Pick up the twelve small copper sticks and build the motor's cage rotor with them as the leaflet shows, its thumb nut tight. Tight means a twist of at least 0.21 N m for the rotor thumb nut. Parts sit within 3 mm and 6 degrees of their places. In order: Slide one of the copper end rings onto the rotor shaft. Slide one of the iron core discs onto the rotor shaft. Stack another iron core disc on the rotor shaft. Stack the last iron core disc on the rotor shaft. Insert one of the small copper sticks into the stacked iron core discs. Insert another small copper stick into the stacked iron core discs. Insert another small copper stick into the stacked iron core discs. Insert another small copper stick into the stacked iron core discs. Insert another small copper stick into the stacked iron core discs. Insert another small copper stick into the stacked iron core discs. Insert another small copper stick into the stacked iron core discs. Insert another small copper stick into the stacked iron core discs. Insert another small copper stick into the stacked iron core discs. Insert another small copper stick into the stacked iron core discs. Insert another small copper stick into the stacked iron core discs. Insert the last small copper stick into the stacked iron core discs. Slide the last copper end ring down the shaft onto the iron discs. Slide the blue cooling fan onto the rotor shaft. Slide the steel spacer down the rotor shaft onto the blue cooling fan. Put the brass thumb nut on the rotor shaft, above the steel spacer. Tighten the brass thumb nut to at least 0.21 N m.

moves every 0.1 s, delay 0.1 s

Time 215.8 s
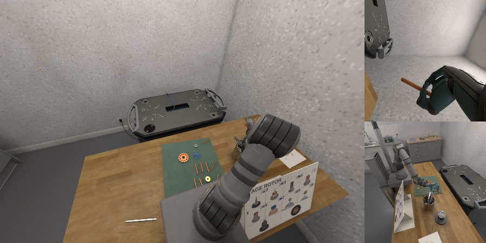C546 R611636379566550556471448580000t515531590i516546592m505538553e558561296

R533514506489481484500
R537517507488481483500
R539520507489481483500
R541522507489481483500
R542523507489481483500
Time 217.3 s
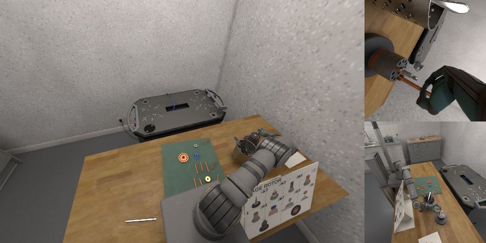C546 R642662385553541574419498559000t515531590i516546592m505538553e581598306

hold
R499500500
Rt502505498
R499502501
R499506503
R499510503
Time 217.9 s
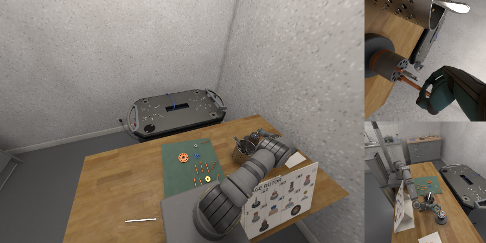C546 R642662385553541574419498559000t516531590i516546592m505538553e581598306

R499513503
R499513501
R499510501
R499507500
hold
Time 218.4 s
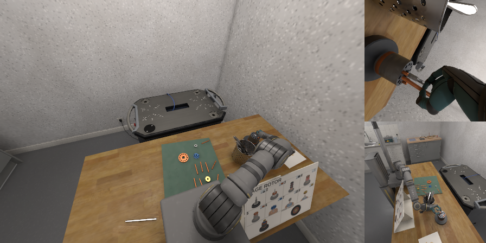C546 R642667386553541574419498559000t516531590i516546592m505538553e582601306

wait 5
R499499501
hold
hold
R499492500
R499485500500500499500
